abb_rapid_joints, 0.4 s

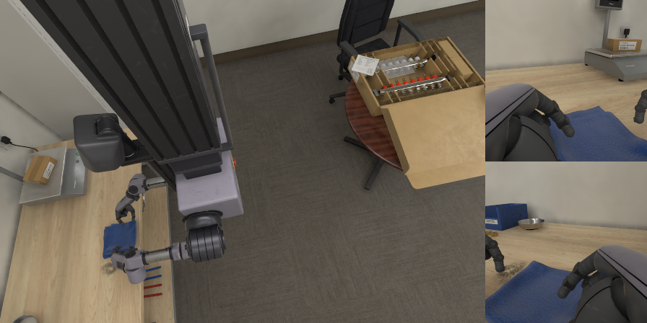R joints 5 -6 89 38 -52 -8, 527 -86 66, 7 63 -77, 98 8 16, 21, tips 15 21 125, 23 72 126, 5 43 74, -11 40 66, -27 38 59. L joints 7 -10 87 35 -53 -9, 538 58 73, 6 -63 -77, -98 10 -16, 22, tips 15 -21 124, 23 -72 125, 5 -43 74, -11 -40 66, -27 -37 59. Torso joints 658. Base. Camera -109 386 1386, -1 -45 -89, -98 20 -9
T_ROB_R: MoveAbsJ [4.8,-6.1,89.4,37.8,-52.3,-8.2], vmax, fine, tool0;
T_ROB_R: g_MoveTo 21.3;
T_ROB_R: Set_thumb [15.3,21.3,124.6];
T_ROB_R: Set_index [22.7,71.9,125.5];
T_ROB_R: Set_middle [5.0,43.2,74.5];
T_ROB_R: Set_ring [-11.3,40.5,66.4];
T_ROB_R: Set_little [-27.1,37.7,59.2];
T_ROB_L: MoveAbsJ [7.1,-9.6,87.2,35.1,-53.1,-9.1], vmax, fine, tool0;
T_ROB_L: g_MoveTo 21.6;
T_ROB_L: Set_thumb [15.3,-20.9,123.9];
T_ROB_L: Set_index [22.7,-71.6,125.3];
T_ROB_L: Set_middle [5.0,-43.5,74.3];
T_ROB_L: Set_ring [-11.3,-40.0,66.2];
T_ROB_L: Set_little [-27.0,-37.4,59.5];
Set_torso [658.4];
Set_base [0.0,0.0,0.0];

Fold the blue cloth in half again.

T_ROB_R: MoveAbsJ [6.2,-5.5,90.9,32.3,-55.9,-1.0], vmax, fine, tool0;
T_ROB_R: Set_thumb [15.2,21.4,124.7];
T_ROB_R: Set_index [22.3,71.9,125.6];
T_ROB_R: Set_middle [5.0,43.0,74.1];
T_ROB_R: Set_ring [-11.5,40.5,65.6];
T_ROB_R: Set_little [-26.7,37.8,59.2];
T_ROB_L: MoveAbsJ [9.8,-10.1,87.9,28.3,-56.7,-1.5], vmax, fine, tool0;
T_ROB_L: g_MoveTo 22.1;
T_ROB_L: Set_thumb [15.2,-21.0,123.9];
T_ROB_L: Set_index [22.6,-72.0,125.7];
T_ROB_L: Set_middle [5.0,-43.3,74.4];
T_ROB_L: Set_ring [-11.5,-40.3,65.5];
T_ROB_L: Set_little [-27.3,-37.3,59.6];
